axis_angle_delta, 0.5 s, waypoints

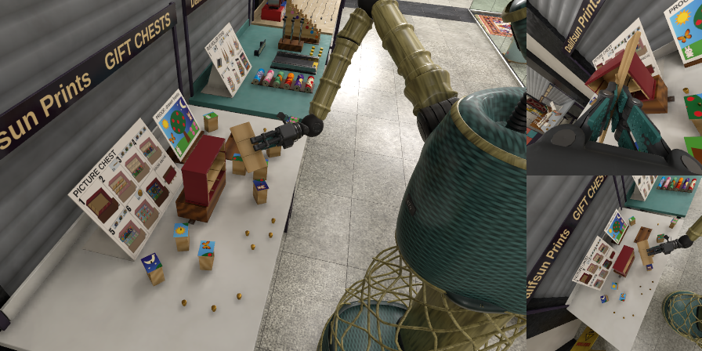R 611 -397 218, 91 39 -15, 10 -54 -84, 4. Base. Camera 622 647 987, -3 -75 -66, -100 0 5

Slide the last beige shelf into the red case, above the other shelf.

position: 2.4 8.9 -2.3; rotation: 0.67 -0.11 -0.74 32.8; gripper: 0.0
